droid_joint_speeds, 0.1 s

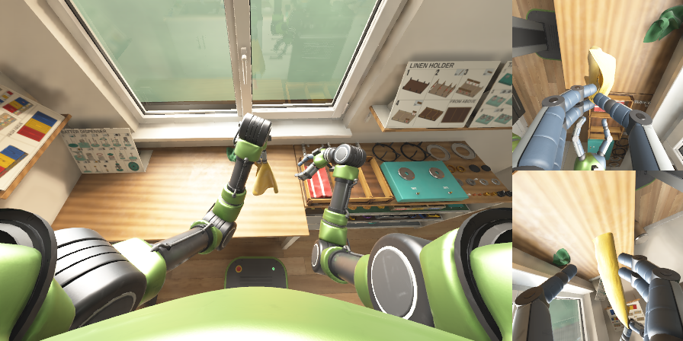R joints 15 5 118 26 -88 -157, 515 -202 1120, 0 60 -80, -95 25 19, 59, tips 0 -39 146, 12 37 147, -12 38 147. L joints -31 22 119 -15 -103 -155, 514 -26 1218, 0 -12 -99, 100 0 0, 0, tips 0 3 142, 12 -10 148, -12 -10 147. Torso joints 787. Base. Head 0 58. Camera 103 -2 1779, 53 0 -85, 0 -100 0

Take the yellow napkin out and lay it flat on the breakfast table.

[-0.10, -0.24, 0.05, 0.10, 0.21, 0.10, 0.53, 0.000, 0.000, 0.000, 0.000, 0.000, 0.000, 0.000, 0.000, 0.000, 0.16, -0.13, 0.27, 0.10, -0.11, -0.13, 1.00, 0.000, 0.000, 0.000, 0.000, 0.000, 0.000, 0.000, 0.000, 0.000, 0.000, 0.000, 0.000, 0.00, 0.00, 0.00]
